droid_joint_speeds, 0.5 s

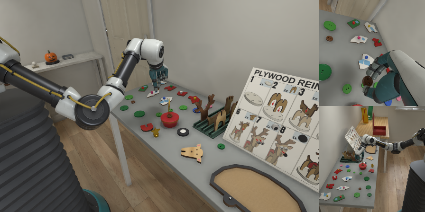R joints 26 42 99 57 -85 -16, 523 -396 942, 0 1 -100, 90 43 0, 21, tips 15 28 125, 24 65 125, 6 63 125, -10 41 63, -21 40 57. Torso joints 336. Base. Camera -139 -858 1297, 72 49 -50, 53 -85 -8

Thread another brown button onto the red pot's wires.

[-0.20, 0.46, -0.20, 0.51, 0.28, -0.25, 0.81, 0.000, 0.000, 0.000, 0.000, 0.000, 0.000, 0.000, 0.000, 0.000, 0.000, 0.000, 0.000, 0.000, 0.000, 0.000, 0.000, 0.000, 0.000, 0.000]
